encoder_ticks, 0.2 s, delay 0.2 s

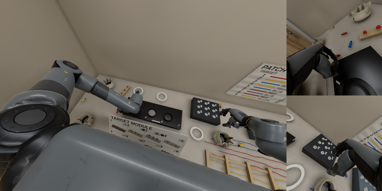R joints 37 104 -89 118 -2 -17 101, 451 -399 176, 0 1 -100, 100 2 0, 52, tips 17 12 124, 27 81 124, 6 81 125, -13 40 67. L joints 58 53 -107 114 56 -91 -170, 373 253 58, 0 1 -100, 22 -98 -1, 14, tips 16 -25 124, 25 -67 125, 6 -44 64, -13 -42 56. Torso joints 814. Base. Head 17 57. Camera 117 20 755, 52 16 -84, 29 -96 0
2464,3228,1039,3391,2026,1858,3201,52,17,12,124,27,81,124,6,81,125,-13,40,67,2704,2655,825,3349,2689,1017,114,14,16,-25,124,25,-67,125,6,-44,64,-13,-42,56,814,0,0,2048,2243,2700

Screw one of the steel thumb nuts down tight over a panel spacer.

2465,3227,1039,3390,2027,1858,3200,52,17,13,124,27,81,124,6,81,125,-13,40,68,2805,2637,672,3389,2614,1085,72,0,17,-32,122,25,-60,123,6,-44,64,-13,-42,56,814,0,0,2048,2243,2700
